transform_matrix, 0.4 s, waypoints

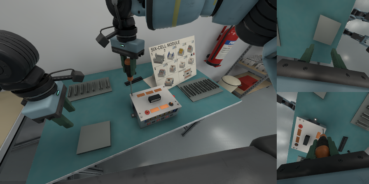R 517 -24 255, -3 1 -100, 67 74 -1, 29. L 371 195 193, -1 0 -100, -98 -21 1, 52. Base. Head -9 47. Camera 186 -12 477, 67 -10 -73, -15 -99 0
right matrix: -0.742 0.669 -0.026 0.517 0.670 0.743 0.007 -0.024 0.023 -0.012 -1.000 0.255; gripper: 0.029
left matrix: 0.207 -0.978 -0.009 0.371 -0.978 -0.207 0.002 0.195 -0.004 0.009 -1.000 0.193; gripper: 0.052
base: 0.000 0.000 0.000
head: -0.151 0.821

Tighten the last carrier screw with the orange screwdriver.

right matrix: -0.981 -0.189 -0.029 0.516 -0.189 0.982 -0.015 -0.026 0.031 -0.009 -0.999 0.255; gripper: 0.000
left matrix: 0.207 -0.978 -0.012 0.372 -0.978 -0.207 -0.001 0.194 -0.002 0.012 -1.000 0.193
base: 0.000 0.000 0.001
head: -0.148 0.821
